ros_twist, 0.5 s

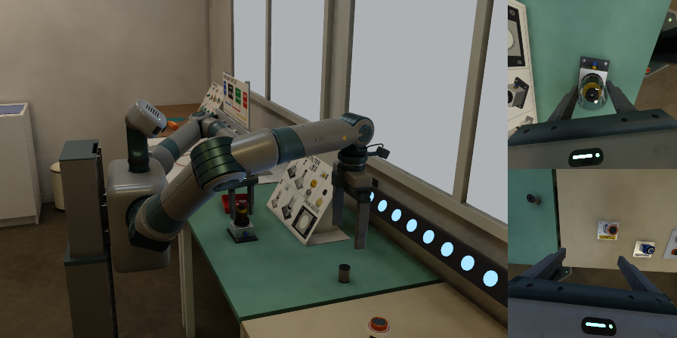R 540 -480 338, 0 0 -100, 0 -100 0, 128. L 429 254 91, 0 0 -100, -93 -37 0, 69. Base. Camera 39 -1575 890, 22 92 -31, 97 -23 0

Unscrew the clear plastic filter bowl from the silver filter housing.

right_twist: {linear: {x: 0.000, y: 0.000, z: 0.000}, angular: {x: 0.00, y: 0.00, z: 0.00}}
right_gripper: {position: 0.128}
left_twist: {linear: {x: -0.001, y: -0.001, z: -0.002}, angular: {x: 0.00, y: 0.00, z: -1.93}}
left_gripper: {position: 0.069}
cmd_vel: {linear: {x: 0.000, y: 0.000}, angular: {z: 0.000}}
